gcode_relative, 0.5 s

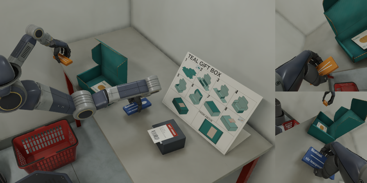R 600 -184 858, 0 0 -100, 10 100 0, 50, tips 15 11 124, 21 76 125, 4 76 125, -13 75 122, -27 87 110. L 473 310 933, 0 0 -100, -99 -15 0, 39, tips 15 -17 124, 20 -72 125, 4 -72 125, -12 -71 122, -28 -68 109. Base. Camera 21 -927 1774, 47 59 -66, 78 -63 0

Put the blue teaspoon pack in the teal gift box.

T1 G91 G1 X-3.2 Y1.2 Z3.1 A0.0 B0.1 C-1.0 S35.1
T2 G91 G1 X0.0 Y0.0 Z0.0 A0.0 B0.0 C0.0 S24.5
